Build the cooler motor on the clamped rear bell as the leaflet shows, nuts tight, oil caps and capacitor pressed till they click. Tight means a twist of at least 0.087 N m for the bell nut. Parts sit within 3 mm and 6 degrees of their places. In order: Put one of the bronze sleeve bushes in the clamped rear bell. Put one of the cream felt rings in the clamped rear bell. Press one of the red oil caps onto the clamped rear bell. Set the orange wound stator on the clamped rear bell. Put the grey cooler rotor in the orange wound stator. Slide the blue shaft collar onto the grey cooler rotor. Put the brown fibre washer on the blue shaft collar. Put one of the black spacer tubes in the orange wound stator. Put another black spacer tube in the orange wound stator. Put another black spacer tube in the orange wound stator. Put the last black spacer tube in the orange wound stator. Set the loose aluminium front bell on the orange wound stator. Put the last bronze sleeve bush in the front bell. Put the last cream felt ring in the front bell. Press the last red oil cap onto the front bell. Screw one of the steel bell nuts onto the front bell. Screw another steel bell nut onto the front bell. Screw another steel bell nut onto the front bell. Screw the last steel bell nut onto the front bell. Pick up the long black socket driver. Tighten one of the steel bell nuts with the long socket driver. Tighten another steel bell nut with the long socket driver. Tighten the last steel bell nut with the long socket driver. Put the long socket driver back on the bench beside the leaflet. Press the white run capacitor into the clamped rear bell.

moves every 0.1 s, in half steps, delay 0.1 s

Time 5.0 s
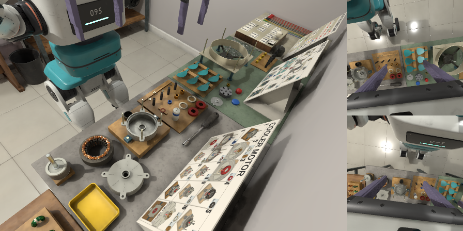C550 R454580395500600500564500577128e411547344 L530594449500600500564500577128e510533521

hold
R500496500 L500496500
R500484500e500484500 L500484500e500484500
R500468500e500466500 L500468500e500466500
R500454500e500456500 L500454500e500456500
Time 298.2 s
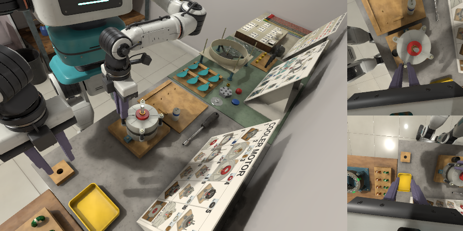C550 R446614302500600500569500572040e375553325 L472634359500600499571500429016e523570415

L501500501500386500500
L500500500501386501500
L500500500501384501500
L499500501500384500500e500500500
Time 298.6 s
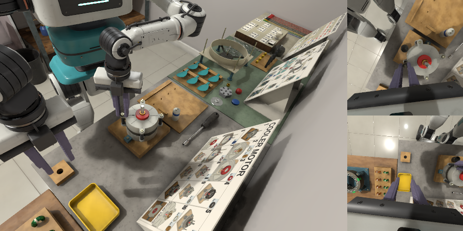C550 R446614302500600500569500572040e375553325 L473634359500600500600500509016e523571415

L499500501500386500500
L500500500500386500500
L500500500501386501500
L500500500500386500500
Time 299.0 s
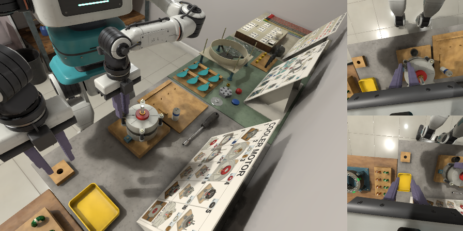C550 R446614302500600500569500572040e375553325 L472634359500600499566500575016e523572415

L500500500500392500484e500500500
L500500500500432500500
hold
hold
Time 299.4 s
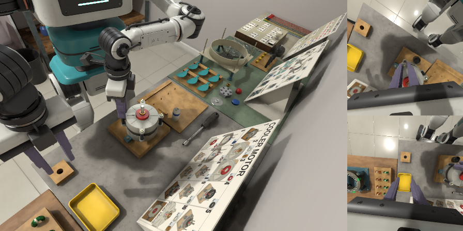C550 R446614302500600500569500572040e375553325 L473634359500600500500500600016e523573415

hold
hold
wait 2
L499500501500548500500
L499500501500596500500
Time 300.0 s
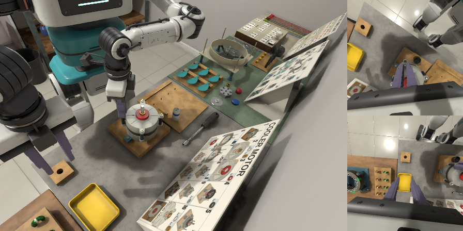C550 R446614302500600500569500572040e375553325 L473634359500600500503500600009e523573415

L500500503500614500500
L500500503501616499500
L500500503501618499500e499492499
L500500503503618500500
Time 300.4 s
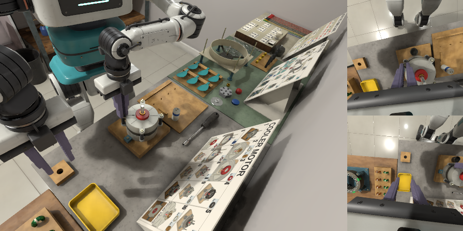C550 R446614302500600500569500572040e375553325 L473634359500600499577500564009e523572415

L500500503503616500500
L500500503500616500500e503488500
L500500503500616500500
L500500503500616500500
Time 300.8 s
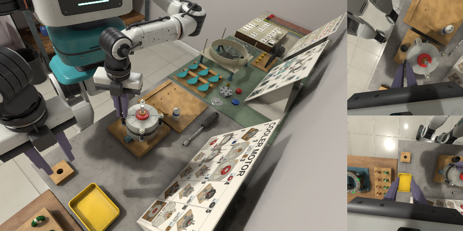C550 R446614302500600500569500572040e375553325 L472634359500600499598500482009e523570415

L500500503501616499500
L500500503501616499500
L500500503500616500500e500494500
L500500503500616500500
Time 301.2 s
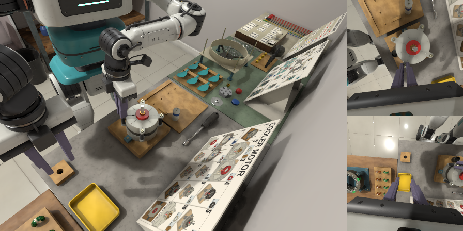C550 R446614302500600500569500572040e375553325 L472634359500600500549500413009e523570415

L500500503500616500500
L501500501500616500500
L501500501500616500500e499494499
L501500501500616500500
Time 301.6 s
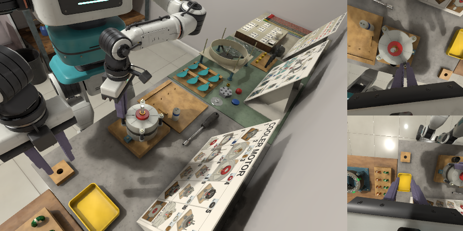C550 R446614302500600500569500572040e375553325 L472634359499600500465500406009e523569415

L501500501500616500500
L501500501500614500500
L501500501500614500500
L501500501500614500500e501492499
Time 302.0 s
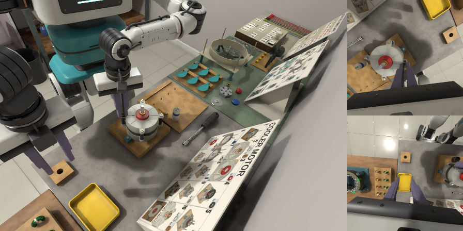C550 R446614302500600500569500572040e375552325 L472634359500600500406500467009e523569415

L501500501500614500500
L501500501500608500514
L499500501500568500507
hold
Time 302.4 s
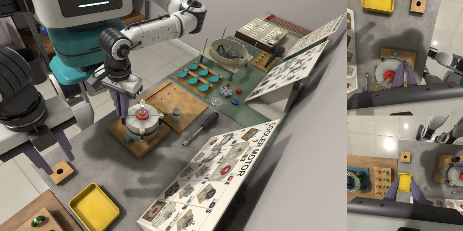C550 R446614302500600500569500572040e375554325 L473634359500600500411500545009e523568415

hold
L500500500500500500500
hold
L500500500500492500500
L500500500500450500500e500494500
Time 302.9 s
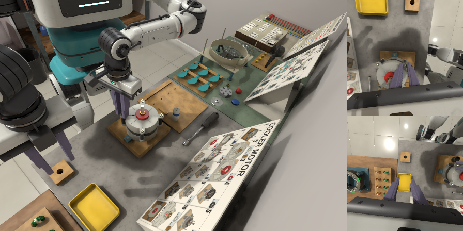C550 R446614302500600500569500572040e375554325 L472634359500600500413500549016e523568415

L500500500500408500500
L501500499500390500500
L500500500500386500500
L500500500500384500500e499500499
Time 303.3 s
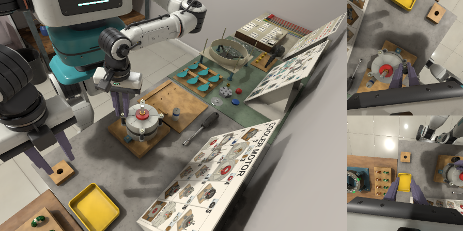C550 R446614302500600500569500572040e375553325 L472634359500600500400500504016e523568415

L500500500500384500500
L501500499500386500500
L500500500500386500500
L500500500500384500500e499500499
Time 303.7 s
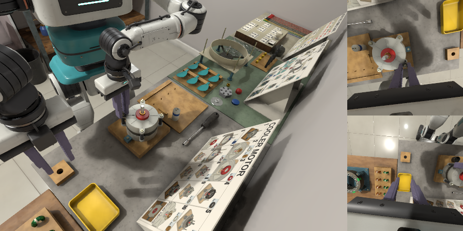C550 R446614302500600500569500572040e375553325 L472634359500600500441500419016e523569415

L500500500500384500500
L500500500500386500500
L500500500500386500500e499500499
L500500500501386499500
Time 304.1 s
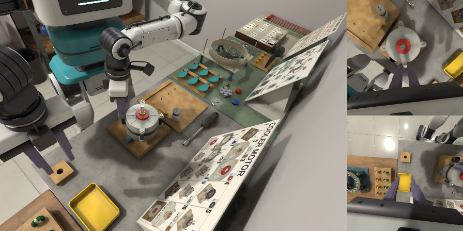C550 R446614302500600500569500572040e375553325 L472634359500600499514500401016e523570415

L500500500501386501500
L500500500501384501500
L501500501500384500500e500502500
L500500500500386500500
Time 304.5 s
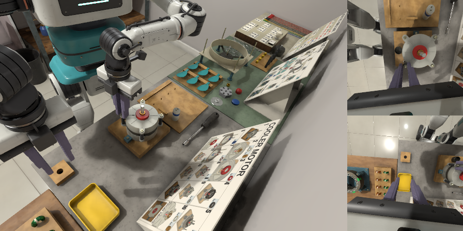C550 R446614302500600500569500572040e375553325 L473634359500600500590500456016e523571415

L500500500500386500500
L500500500500386500500e500500500
L500500500500386500500
L500500500500384500500
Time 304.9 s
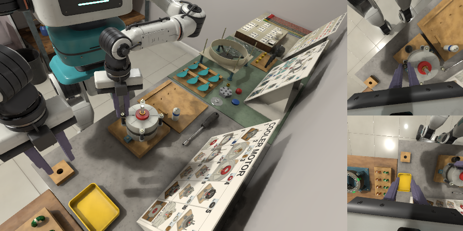C550 R446614302500600500569500572040e375553325 L473634359500600499595500530016e523571415

L499500501501384501500
L500500500501386501500
L500500500500394500484e500500500
L500500500500434500500
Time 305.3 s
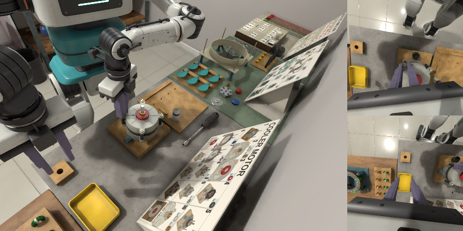C550 R446614302500600500569500572040e375553325 L472634359500600500538500593016e523573415

L500500500500476500500
hold
hold
hold
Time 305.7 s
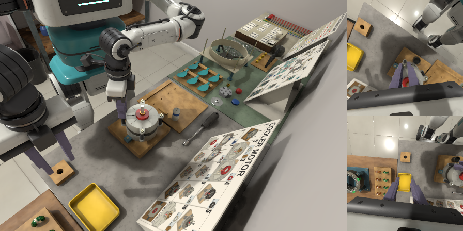C550 R446614302500600500569500572040e375553325 L473634359500600500498500600016e523573415

hold
hold
hold
hold
L500500503500550500500
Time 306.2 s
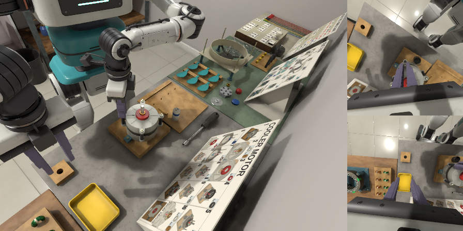C550 R446614302500600500569500572040e375553325 L473634359500600500498500600009e523573415

L500500503500598500500
L500500503500614500500
L500500503501616499500
L500500503501616499500e499492499
